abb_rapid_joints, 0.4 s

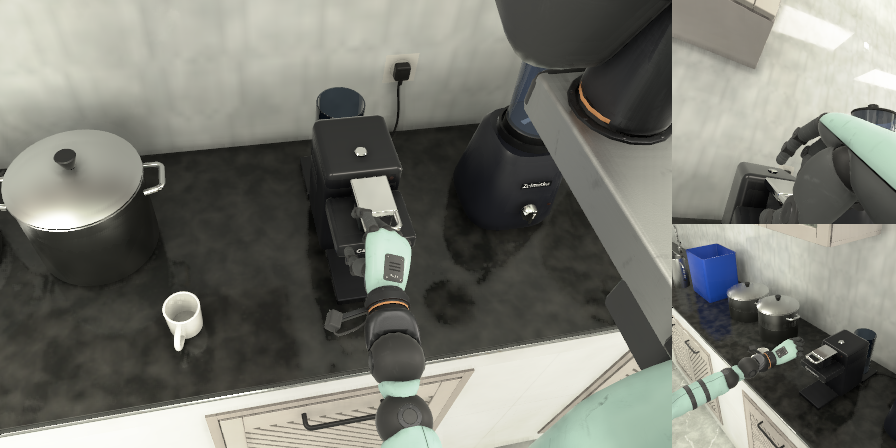R joints 0 -7 107 6 -9 21, 549 -7 277, 82 14 -56, 57 -36 74, 31, tips 15 14 124, 23 78 125, 5 44 74, -11 40 66, -27 38 59. Torso joints 480. Camera 27 184 1026, 58 -17 -80, -20 -98 7
MoveAbsJ [0.0,-7.3,106.7,6.1,-9.1,20.8], vmax, fine, tool0;
g_MoveTo 31.4;
Set_thumb [14.9,14.2,124.2];
Set_index [23.3,77.7,125.1];
Set_middle [5.0,43.5,73.9];
Set_ring [-11.3,39.7,65.9];
Set_little [-27.1,37.7,59.3];
Set_torso [480.0];

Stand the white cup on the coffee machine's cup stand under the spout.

MoveAbsJ [-17.0,-2.8,103.1,24.6,-14.4,33.7], vmax, fine, tool0;
g_MoveTo 31.5;
Set_thumb [15.1,14.3,124.2];
Set_index [23.2,78.0,125.1];
Set_middle [5.0,43.6,73.5];
Set_ring [-11.5,39.7,65.5];
Set_little [-27.3,37.5,59.3];
